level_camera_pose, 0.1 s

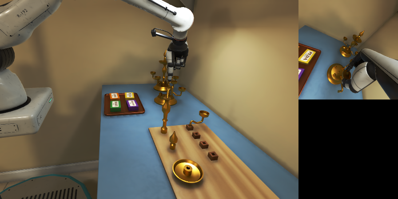R 119 228 859, -2 100 -6, 11 6 99, 18, tips 22 38 176, 22 91 178, 10 64 89, -14 61 79, -31 59 72. Base. Camera 392, 2 39 92, 100 -5 0
R530557465498600494511506599018t500500500i500500500m500500500r500500500l500500500 B500500500

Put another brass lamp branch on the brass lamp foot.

R525558471498600495495504600002t502522494i503479493l501500500
